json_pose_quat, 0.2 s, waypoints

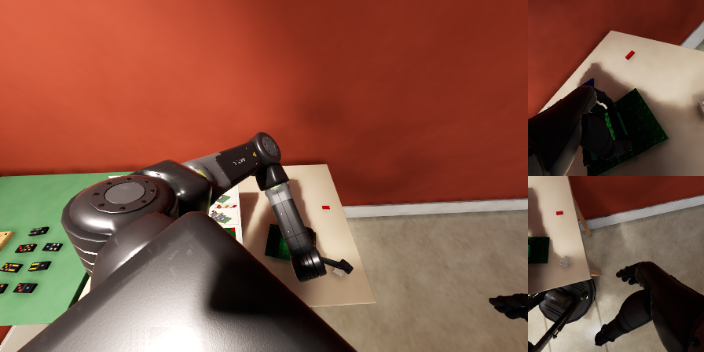R 332 -329 295, -57 29 -77, 81 8 -58, 96, tips 15 -12 123, 21 106 124, 4 106 125, -13 107 122, -28 104 102. L 290 63 55, 0 0 -100, -88 -47 0, 37, tips 17 -12 124, 16 -84 126, 6 -45 63, -10 -43 56, -22 -42 51. Base. Head 40 52. Camera 49 46 721, 47 40 -79, 64 -77 0
{"right": {"position": [0.332, -0.329, 0.295], "rotation": [0.324, -0.671, -0.658, 0.107], "gripper": 0.096, "thumb": [0.015, -0.012, 0.123], "index": [0.021, 0.106, 0.124], "middle": [0.004, 0.106, 0.125], "ring": [-0.013, 0.107, 0.122], "little": [-0.028, 0.104, 0.102]}, "left": {"position": [0.290, 0.063, 0.055], "rotation": [0.001, -0.858, 0.513, -0.001], "gripper": 0.037, "thumb": [0.017, -0.012, 0.124], "index": [0.016, -0.084, 0.126], "middle": [0.006, -0.045, 0.063], "ring": [-0.010, -0.043, 0.056], "little": [-0.022, -0.042, 0.051]}, "base": [0.000, 0.000, 0.000], "head": [0.697, 0.908]}

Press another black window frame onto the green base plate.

{"right": {"position": [0.332, -0.330, 0.295], "rotation": [0.323, -0.671, -0.658, 0.107]}, "left": {"position": [0.290, 0.062, 0.043], "rotation": [0.002, -0.858, 0.513, 0.000], "gripper": 0.022, "thumb": [0.019, -0.045, 0.117], "index": [0.018, -0.050, 0.119], "ring": [-0.010, -0.042, 0.056], "little": [-0.021, -0.042, 0.051]}}
